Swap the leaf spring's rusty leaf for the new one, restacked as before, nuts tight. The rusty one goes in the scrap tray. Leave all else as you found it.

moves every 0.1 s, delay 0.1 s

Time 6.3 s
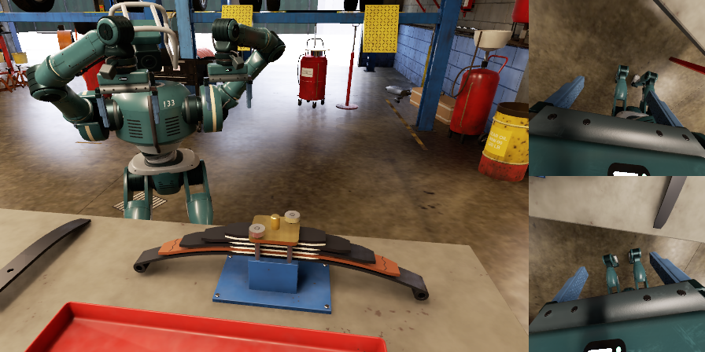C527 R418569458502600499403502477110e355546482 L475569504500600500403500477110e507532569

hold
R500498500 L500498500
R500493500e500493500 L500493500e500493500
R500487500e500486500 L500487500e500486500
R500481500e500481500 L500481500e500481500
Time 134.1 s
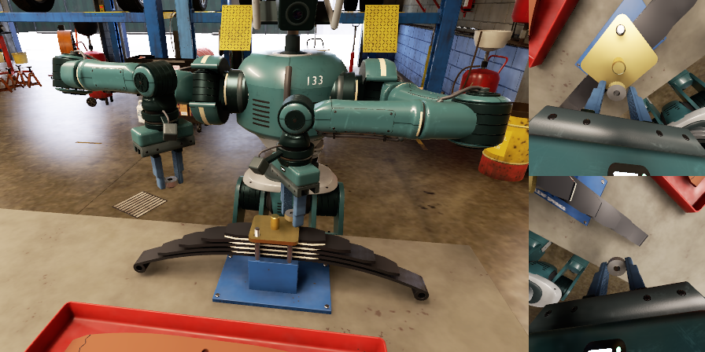C527 R451586410502600500422502438030e390536453 L515598395500600500451500587039e590543386

L500499500500442500500e499492501
L500500500500443500500
L500500500500444500500
L501500500500443500500
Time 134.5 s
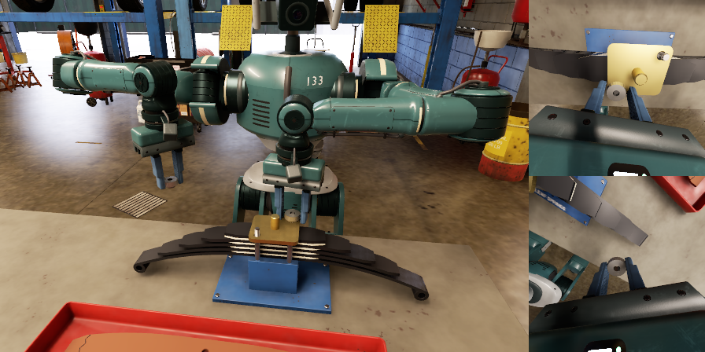C527 R451586410502600500422502438030e390536453 L515598395500600500402500522039e590541387

L500500500500443500500
L500500500500443501500e502494501
L500500500500443501500
L501500500500443500500
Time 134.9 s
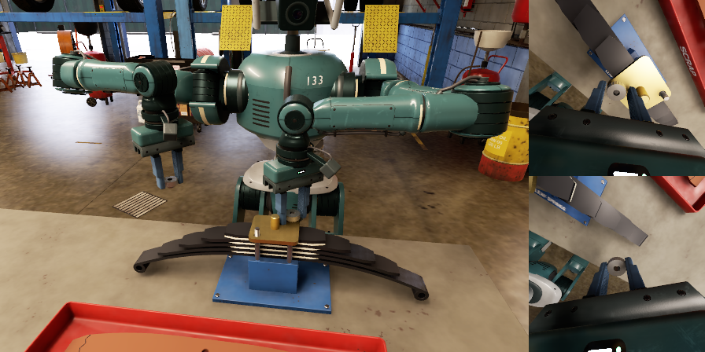C527 R451586410502600500422502438030e390536453 L515598395500600500419500442039e590539387

L500500500500444500500
L499500500500444500500e499493501
L500500500500443500500
L500500500500443500500
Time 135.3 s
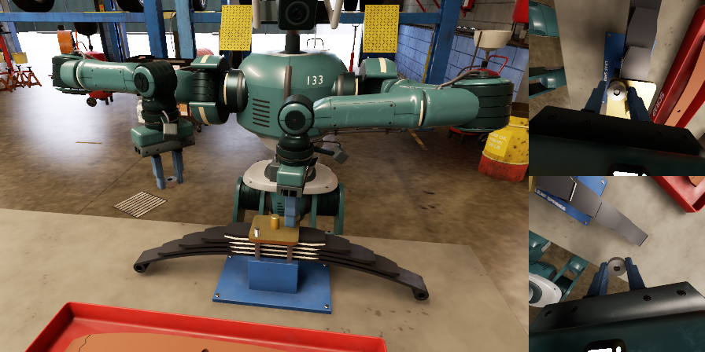C527 R451587410502600500422502438030e390536453 L515598395500600500487500401039e590537387

L500500500500442500500e499491502
L500500500500443500500
L500500500500443500500
L500500500500443500500
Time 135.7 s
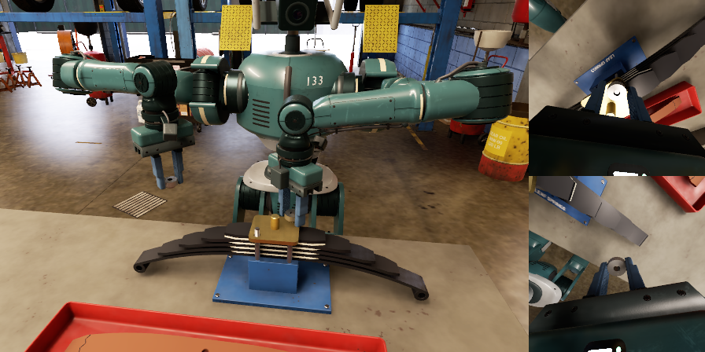C527 R451586410502600500422502438030e390536453 L515598395500600500565500424039e589533388

L500500500500443500500
L500499500500443500500e499491502
L500499500500444500500
L500500500500443500500
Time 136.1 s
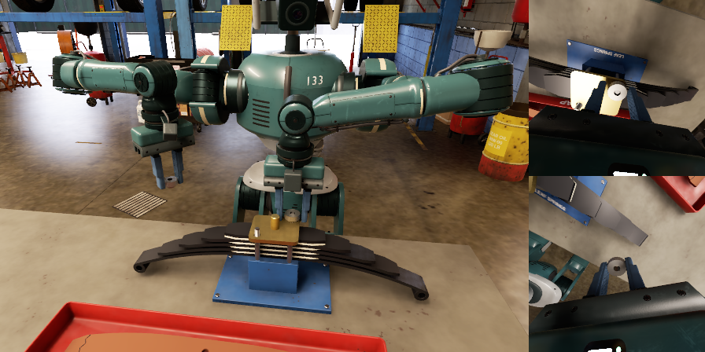C527 R451586410502600500422502438030e390536453 L515598395500600500600500497039e589531388

L500500500500443500500e498489503
L500500500500443500500
L500500500500444500500
L500500500500447500479
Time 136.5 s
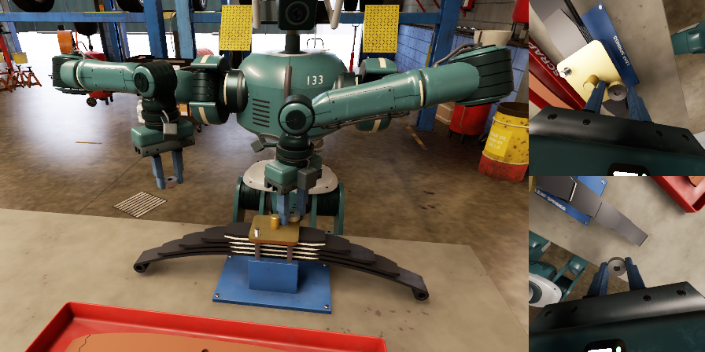C527 R451586410502600500422502438030e390536453 L515598394500600500569500572039e588526390

L500500500500465500500
L500500500500489500500
L500500500500520500500
L500501500500543500500
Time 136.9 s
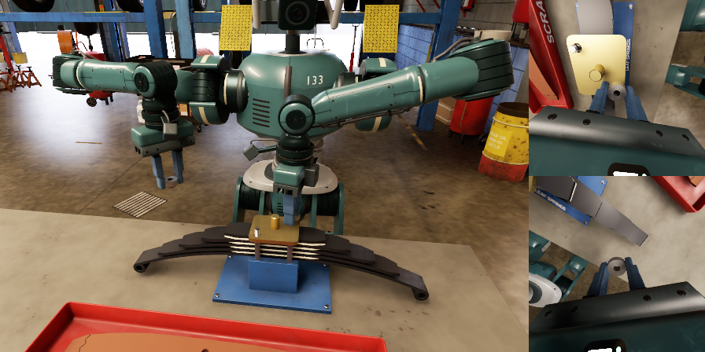C527 R451586410502600500422502438030e390536453 L515598395500600500539500592030e588524390

L500501500500554500500
L500501500500558500500e501508498
L500501500500558500500
L500501500500557500500
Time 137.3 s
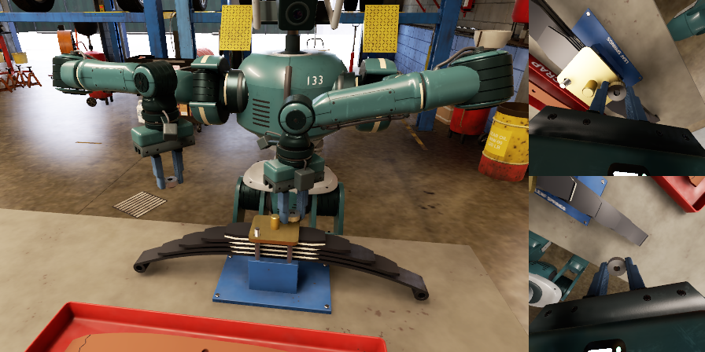C527 R451587410502600500422502438030e390536453 L515598395500600500588500547030e589528389

L500501500500557500500
L500501500500557500500
L499501500500558500500
L499501500500558500500e500507498
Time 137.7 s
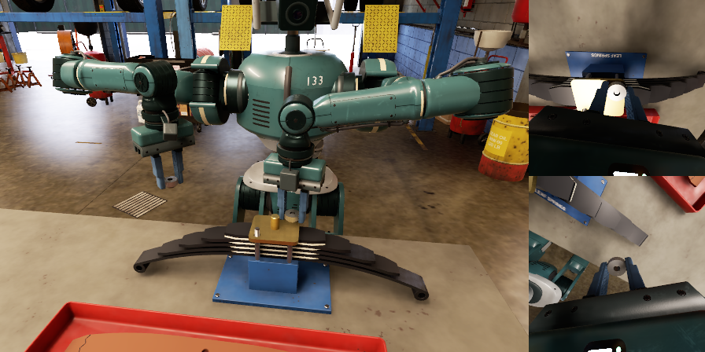C527 R451586410502600500422502438030e390536453 L515598395500600500590500457030e589532388

L499501500500557500500
L499501500500557500500
L499501500500557500500
L499501500500557500500e500505499
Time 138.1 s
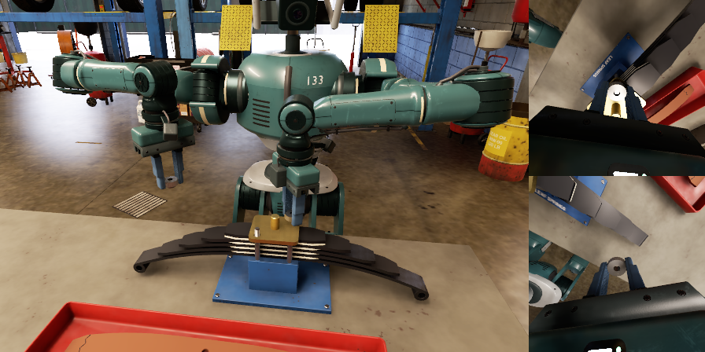C527 R451586410502600500422502438030e390536453 L515598395500600500528500404030e590535388

L499501500500557500500
L499501500500557500500
L499501500500558500500
L499501500500558500500
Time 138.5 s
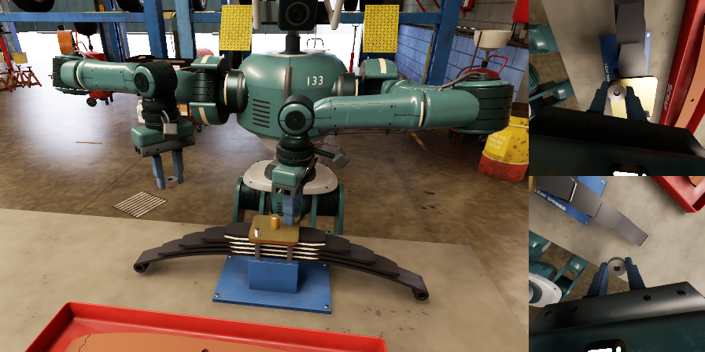C527 R451586410502600500422502438030e390536453 L515598395500600500448500415030e590537387

L499501500500557500500e501504499
L499501500500557500500
L499501500500557500500
L499501500500557500500
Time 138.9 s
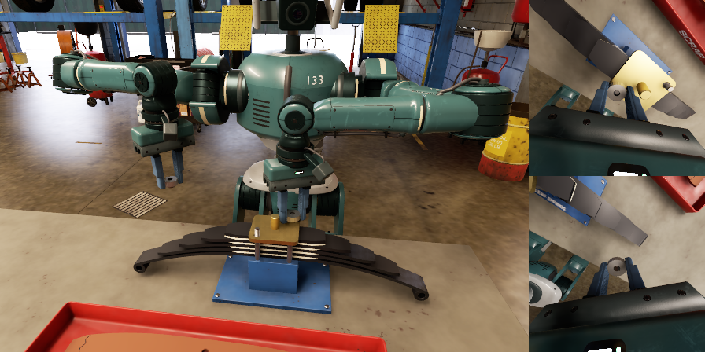C527 R451586410502600500422502438030e390536453 L515598395500600500402500481030e590540387

L499501500500558500500
L500501500500557500500e499502500
L500500500500557500500
L500501500500558500500
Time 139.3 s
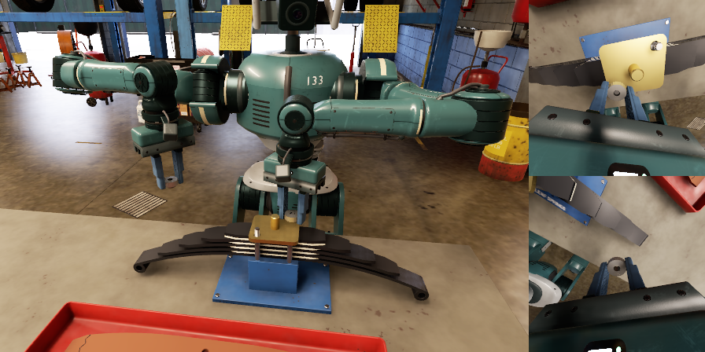C527 R451587410502600500422502438030e390536453 L515598395500600500414500552030e590542386

L500501500500557500500
L500501500500554500500
L500500500500534500500
L500500500500513500500
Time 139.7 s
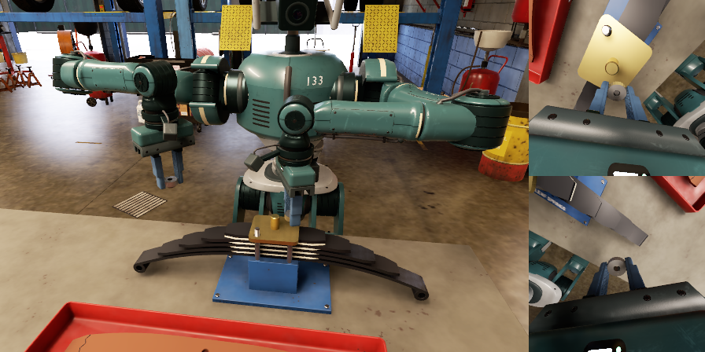C527 R451586410502600500422502438030e390536453 L515598395500600500480500598030e590544386

hold
hold
L500500500500476500515
L500500500500453500509e499493501
